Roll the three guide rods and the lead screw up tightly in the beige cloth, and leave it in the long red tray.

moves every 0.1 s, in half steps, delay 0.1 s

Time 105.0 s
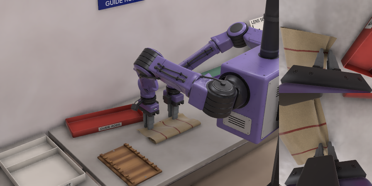C528 R532752670500600501441499581018e604655681 L503753650500600501440499580016e504645584

R501470498 L503472500
R501476498 L501478498500500500497
hold
hold
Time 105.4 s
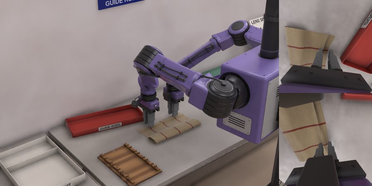C528 R532748670500600501441499581018e605653682 L503748650500600502440499580018e504642583

hold
hold
hold
R504498495 L504498495
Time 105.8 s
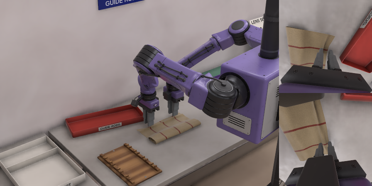C528 R532748670500600501441499581018e605653682 L503748650500600501440499580018e504642583

R506498492500500500505 L508498491500500500505
R512496486 L511496483
R517494480 L515494479500500500503
R521494476 L518494473
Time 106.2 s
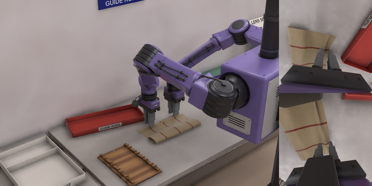C528 R533747668500600501441499581023e606652683 L504748648500600502440499580018e504640582

R522496471 L521496468500500500505
R523496470 L521498466
R523498467500500500504e509492505 L524498465
R524502468 L526500467e496482489
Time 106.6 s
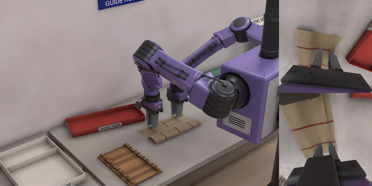C528 R537747664500600501441499581025e607649683 L508747643500600502440499580023e504636580

R523506470 L524504468
R522510474 L520510473
R518514479 L517512477500500500503
R513516485 L511514483
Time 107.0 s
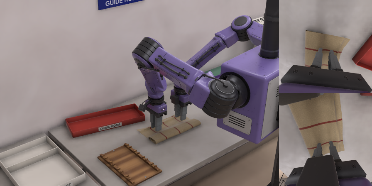C528 R540747659500600501441499581027e608649684 L511748638500600502440499580023e503634579

R506514490500500500503 L508514491
R504510493 L505510494
R504506493 L504506495
R506504492500500500496 L505504494
